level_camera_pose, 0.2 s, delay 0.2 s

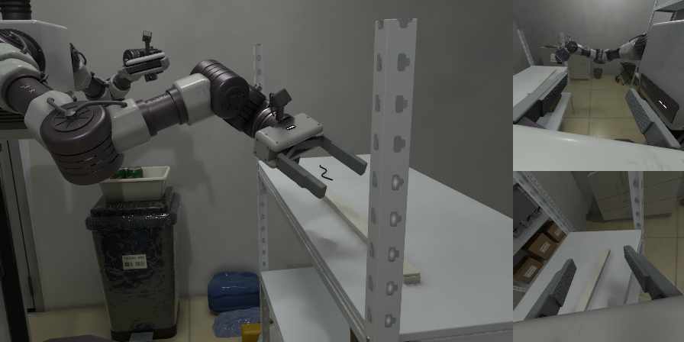R 121 184 666, 64 41 -65, -75 18 -63, 84. L -304 32 1254, 11 7 -99, -98 20 -9, 104. Camera 312, -1 25 97, 100 3 0
R530546416564541435425518437084 L424508563511507401402520491104

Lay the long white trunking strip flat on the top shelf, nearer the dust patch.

R535554432538553424408512462084 L424508564510507401402520491104
